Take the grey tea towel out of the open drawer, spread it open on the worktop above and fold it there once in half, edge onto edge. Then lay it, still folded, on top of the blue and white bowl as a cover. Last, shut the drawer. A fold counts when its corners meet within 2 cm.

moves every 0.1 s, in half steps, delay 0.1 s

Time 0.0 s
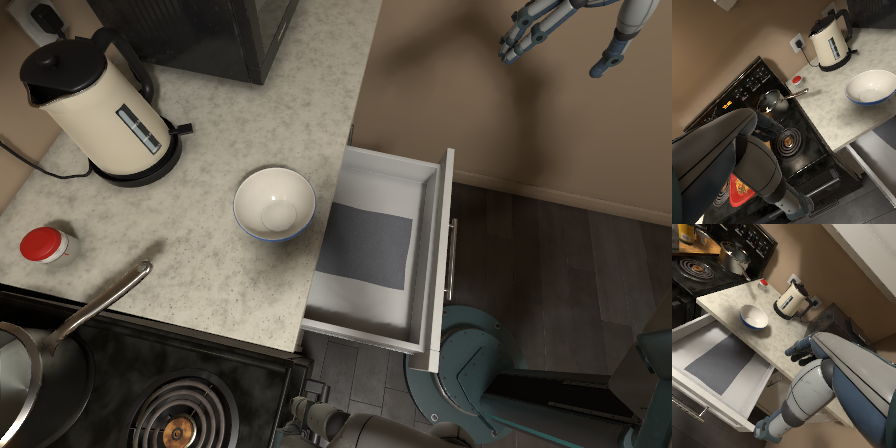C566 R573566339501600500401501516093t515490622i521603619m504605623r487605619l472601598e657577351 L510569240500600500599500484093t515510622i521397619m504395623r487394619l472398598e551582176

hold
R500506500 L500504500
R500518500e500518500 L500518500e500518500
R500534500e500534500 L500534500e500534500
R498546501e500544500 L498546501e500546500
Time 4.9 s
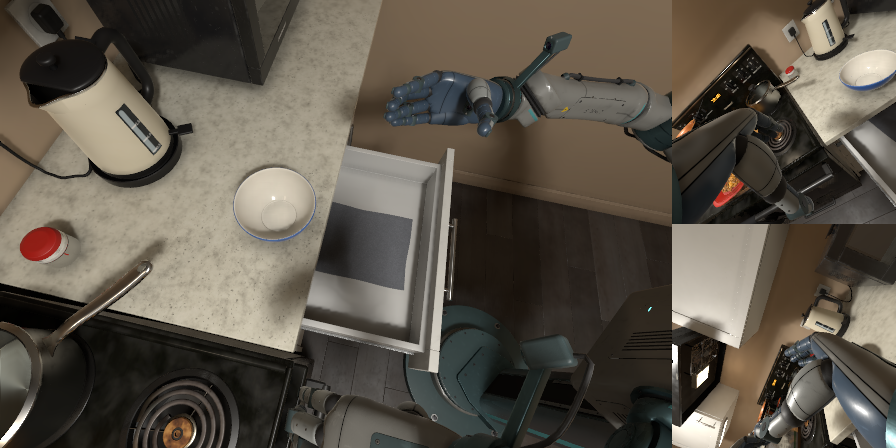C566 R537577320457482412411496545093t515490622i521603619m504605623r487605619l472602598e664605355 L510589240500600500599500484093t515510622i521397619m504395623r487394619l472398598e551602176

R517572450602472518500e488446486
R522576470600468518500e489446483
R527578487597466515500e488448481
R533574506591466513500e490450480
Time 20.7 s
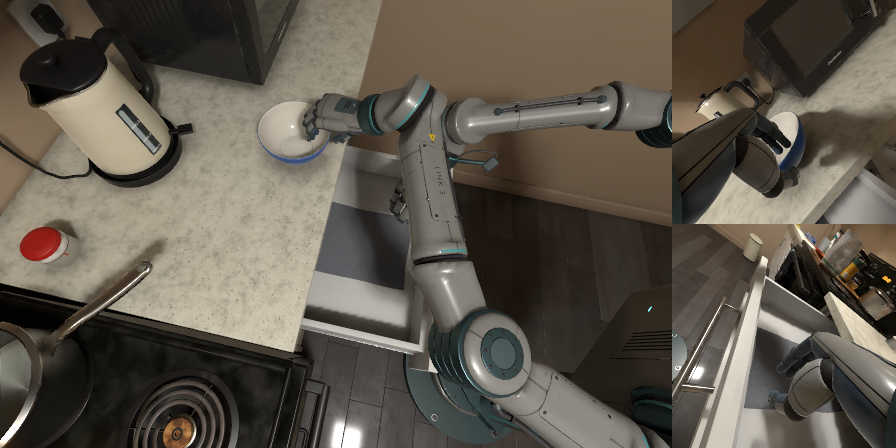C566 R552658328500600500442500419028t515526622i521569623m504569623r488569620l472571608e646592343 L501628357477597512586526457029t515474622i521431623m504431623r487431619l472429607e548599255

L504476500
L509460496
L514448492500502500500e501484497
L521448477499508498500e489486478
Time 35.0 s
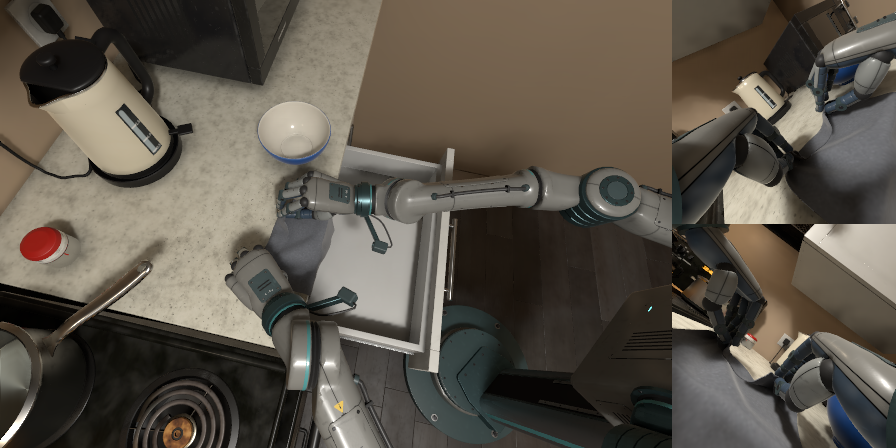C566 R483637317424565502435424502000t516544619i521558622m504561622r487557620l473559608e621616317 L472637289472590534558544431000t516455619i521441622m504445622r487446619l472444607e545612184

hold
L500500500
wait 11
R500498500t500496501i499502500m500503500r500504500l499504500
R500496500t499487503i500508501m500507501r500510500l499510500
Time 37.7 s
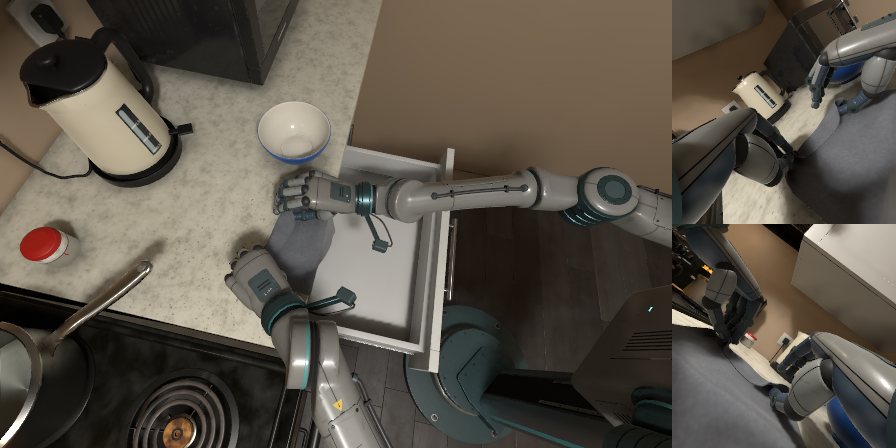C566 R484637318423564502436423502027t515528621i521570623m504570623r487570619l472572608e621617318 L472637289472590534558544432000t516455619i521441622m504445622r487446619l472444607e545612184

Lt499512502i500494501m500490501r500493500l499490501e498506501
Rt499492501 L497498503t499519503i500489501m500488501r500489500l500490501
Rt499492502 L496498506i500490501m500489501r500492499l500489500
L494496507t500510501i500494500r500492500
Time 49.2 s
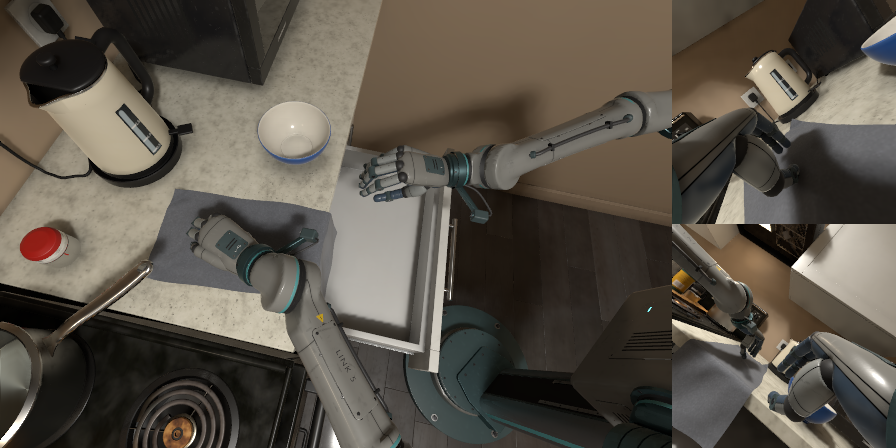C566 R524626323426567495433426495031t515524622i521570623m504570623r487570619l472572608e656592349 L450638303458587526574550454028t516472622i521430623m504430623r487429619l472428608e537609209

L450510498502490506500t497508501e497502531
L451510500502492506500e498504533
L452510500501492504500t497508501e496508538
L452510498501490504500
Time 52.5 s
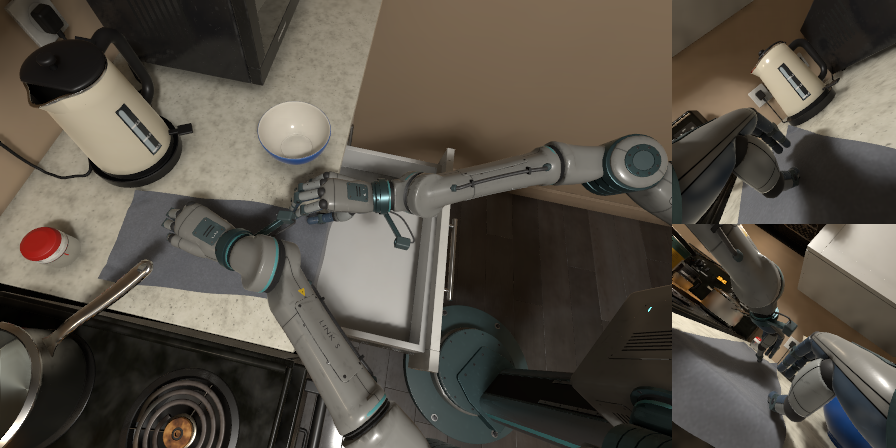C566 R492637315426567497433426497030t515525622i521570623m504570623r487570619l472572608e628608328 L442638307454586524576552460030t515475622i521430623m504430623r487429619l472428608e537608218

R490508487 L491508495
R486506480 L484508491
R485506478 L478506489t499503501
R485504478t500495501 L480506488t499505501
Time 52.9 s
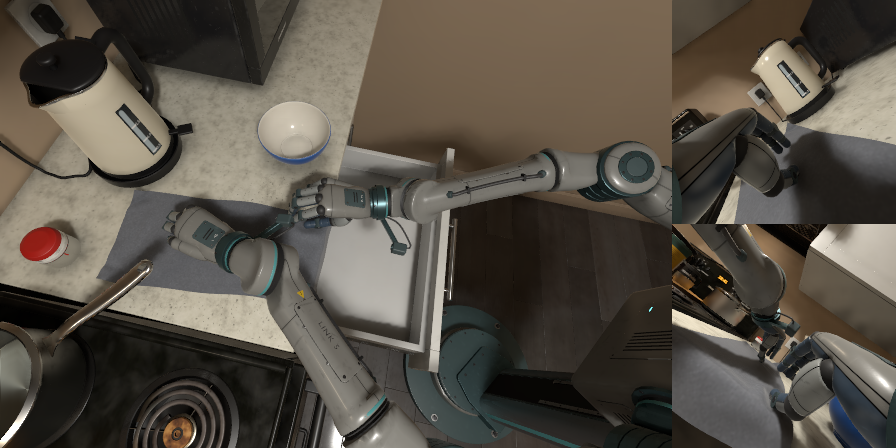C566 R490637312426567497433426497027t515528621i521570623m504570623r487570619l472572608e625609325 L440638305454586524576552460027t516472621i521430623m504430623r487429619l472428608e537608219

R486504482 L484504491
R489502483t501494501 L484504493t499506501
R494498490t501494501 L490498496t499506501
R498490494t501494501 L499490496
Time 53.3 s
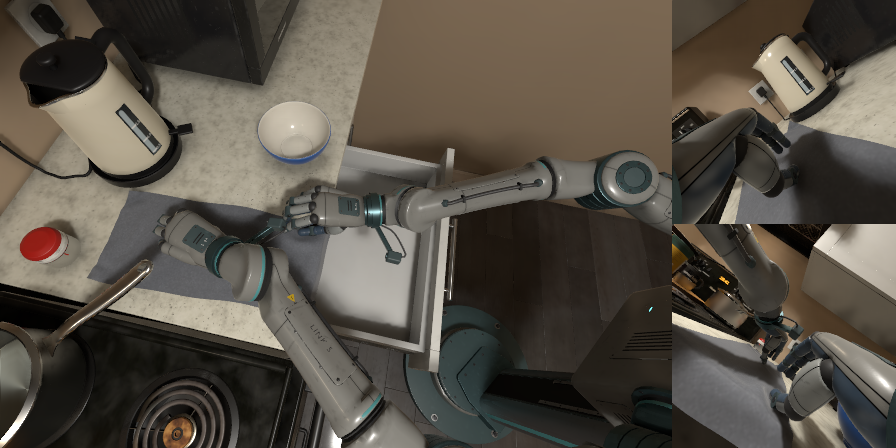C566 R488637308426567497433426497028t515527622i521570623m504570623r487570619l472572608e623608322 L437638304454586524576552460029t516473621i521430623m504430623r487429619l472428608e537608219

R506474498t501495501 L511472496t498505501
R513460499t500499500e511462511 L527456491500502500500t499501501
R522464500t500502499e516462519 L551456477500508500500t500498500e507496437
R528482500e520466522 L571472463500514500500
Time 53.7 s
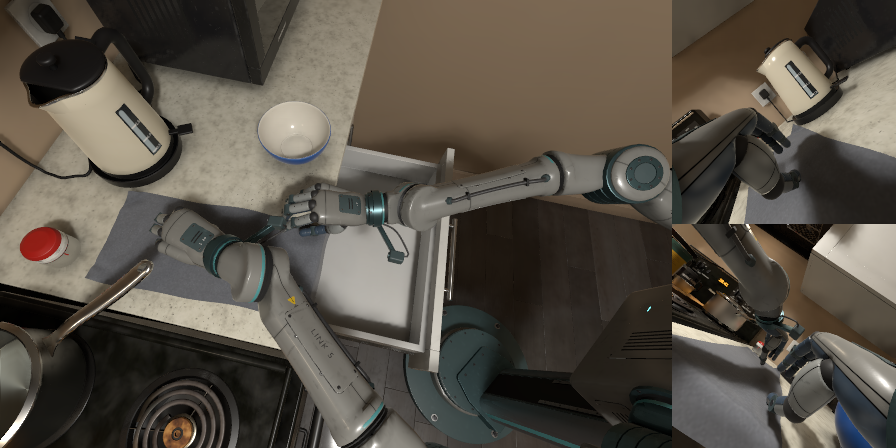C566 R490631308426567497433426497033t516522622i521570623m504570623r487570619l472572608e626602324 L441631302455586524575551459033t514478623i521430623m504430623r487429619l472428608e537606211

R530494499t499502500e523472525 L583484454501516502500t501497499
R530498499e523478525 L588490450500518500500
R532498500e522478523 L592490450502520499500
R532498500e522480522 L592490450502520499500
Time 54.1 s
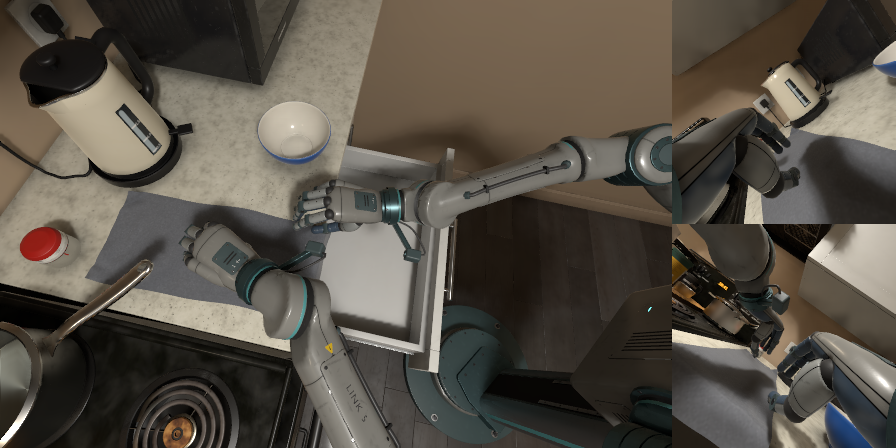C566 R496629308426567497433426497031t515525622i521570623m504570623r487570619l472572608e631596329 L460627293457585530569553451030t515475622i521430623m504430623r487429619l472428608e543609189

R530500501 L592492450500518500500
R530502501 L592496450500518500500
R530506499 L589506454502516499500
R530510499 L588516456503514501500
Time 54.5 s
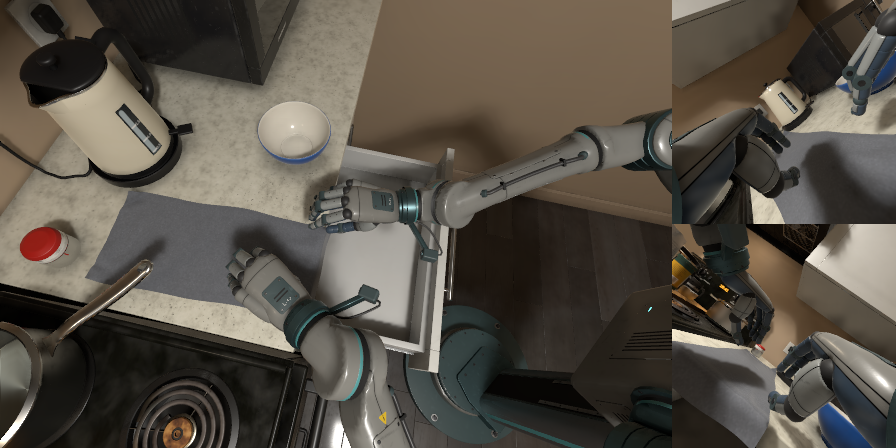C566 R503629308426567497433426497030t515525622i521570623m504570623r487570619l472572608e636592334 L480626282460584537561554443030t515475622i521430623m504430623r487429619l472428608e553614172

R527512498 L584522458503514501500
R525512499 L581526459503514501500
R521510498 L567522467503510501500
R516508498 L549516476503508501500
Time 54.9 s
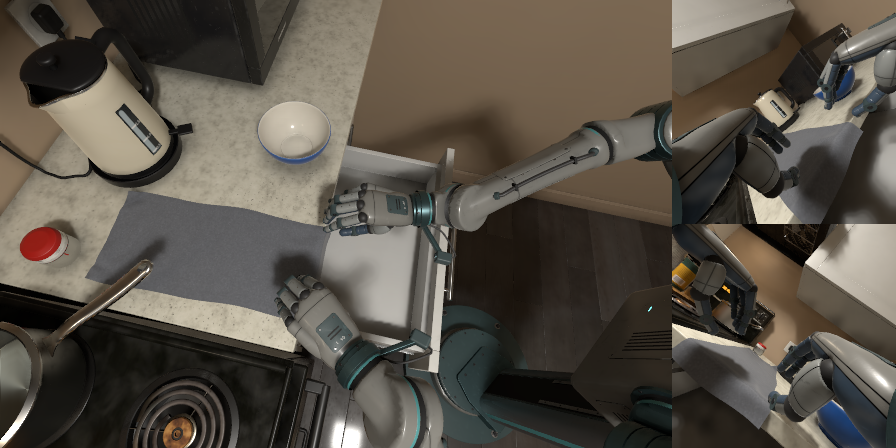C566 R509632307426567497433426497030t515525622i521570623m504570623r487570619l472572608e639591337 L498630273462582542555557438030t515475622i521430623m504430623r487429619l472428608e567621160

R507504501 L523510489
hold
hold
R500502500
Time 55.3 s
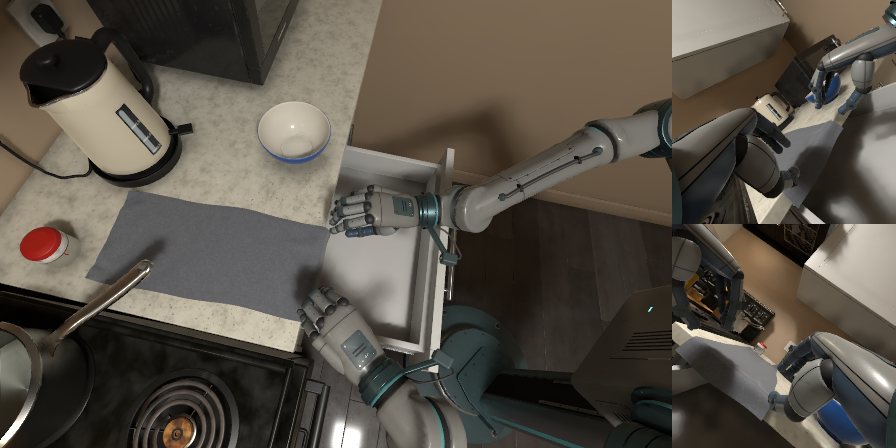C566 R511632307426567497433426497030t515525622i521570623m504570623r487570619l472572608e640591337 L503632271463582544553557438030t515475622i521430623m504430623r487429619l472428608e570622158

Rt500494500i500507500m500507500r500507500l500507499 L500500500t500506500i500494500m500494500r500494500l500494499
R500504500t500487500i500513500m500513500r500512500l500511498 L498504501t500519501i500482500m500482500r500486501l500483496
R498508501r500512500l500511498 L496508501t500520501i500481500m500481500r500483501
R496512501 L496514501501500502500t500515500i500487499m500486500r500485500l501491497
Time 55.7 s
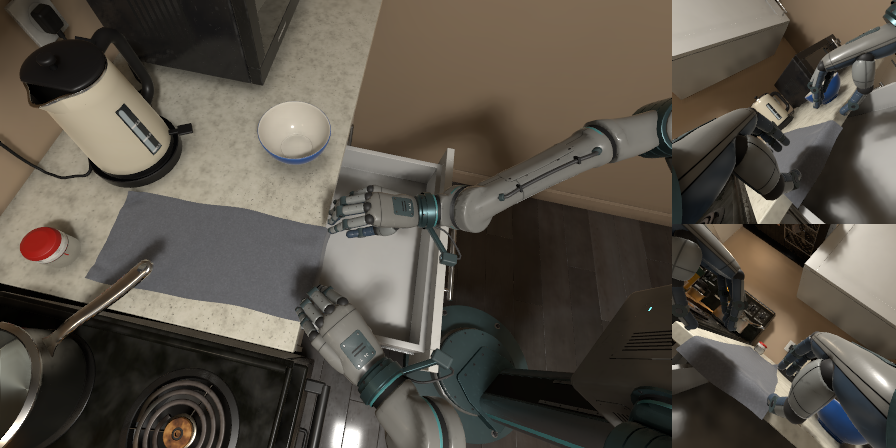C566 R511633307426567497433426497048t515516622i521579623m504580623r487579620l472580607e639592337 L503632271463582544553557437054t515486623i521417623m504418623r487419620l472416606e570622158

R496516501m500502500 L494518502l500494498
R497518499 L494518502503500501500r500496499
R496516500 L494518502503500501500i500499500l500498499
R496516501 L494518502503500501500l500499500
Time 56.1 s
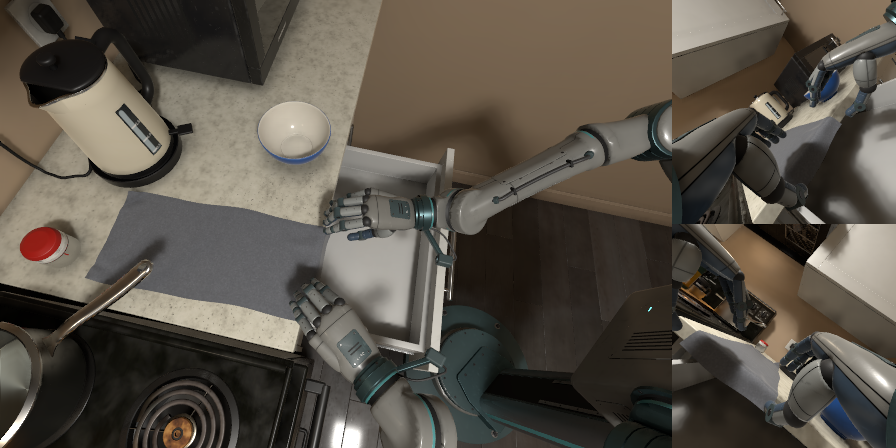C566 R510636307426567497433426497056t515512622i521583623m504583623r487584620l472585606e638595337 L502636272462581545552559438073t515497622i521409622m504408623r487408620l472408603e570623158

R496518501 L493520503503500501500e498496501
R496518501 L493518503
R496516501 L494518502501500502500
R498516501 L494518502
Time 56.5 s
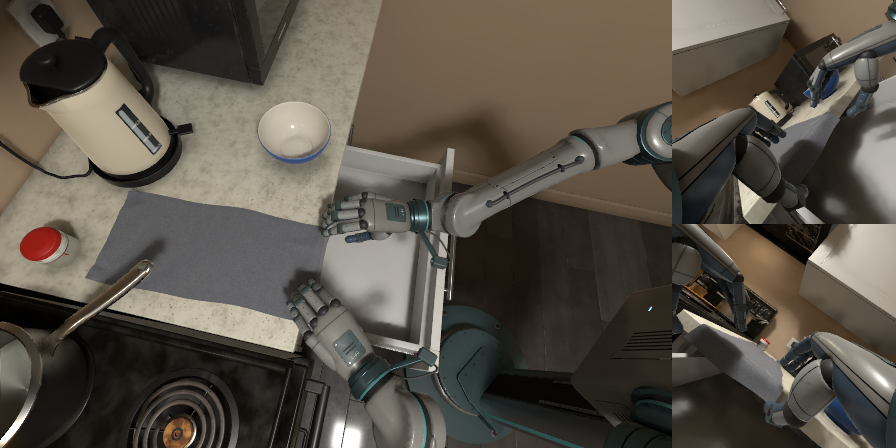C566 R509640307426567497433426497056t515512622i521583623m504583623r487584620l472585606e637598338 L500640272461580546552560439074t515497622i521409622m504408623r487408619l472408603e569622158

R496516500 L493518503503500501500
R484518502 L483518505
R473516507 L472516505501500502500
R464512508 L462512507
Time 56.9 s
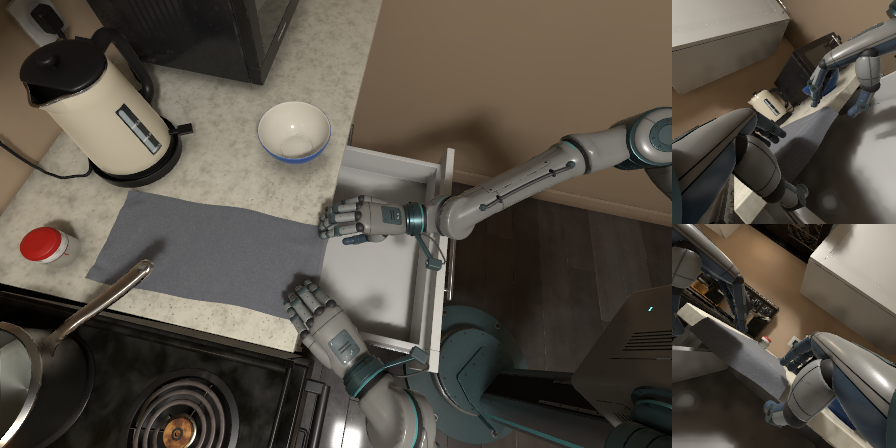C566 R507644308426567497433426497056t515512622i521583623m504583623r487584620l472585606e635602336 L497644273461579547551561440074t515497622i521409622m504408623r487408619l472408603e567623160

R462506507 L461506509
R468502506 L466502507
R476498505 L476498505
R488488503 L490488502
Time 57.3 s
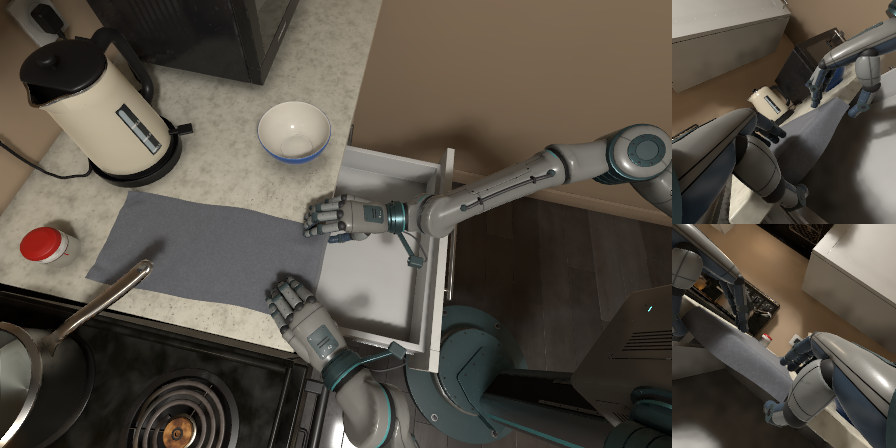C566 R499645310426567497433426497056t515512622i521583623m504583623r487584620l472585606e631607332 L489645275460579547551561440074t515497622i521409622m504408623r487408619l472408603e563621163

R498478501 L500478500
R504470499 L506468498
R506468500 L507468497t499498500
R506474500 L510474498
